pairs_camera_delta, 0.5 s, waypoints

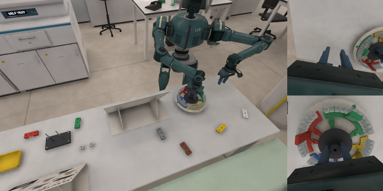R 370 6 1145, 0 65 76, 83 42 -36, 33. L 593 -101 1132, -1 65 76, -95 24 -22, 34. Base. Camera 937, 1 -65 -76

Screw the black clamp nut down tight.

R: position x=-1 y=+3 z=-3 rotation rx=-0.3 ry=+33.7 rz=+39.4 grip=+12 | L: position x=+0 y=+0 z=+0 | base forward=+0 left=+0 turn_left=+0.0
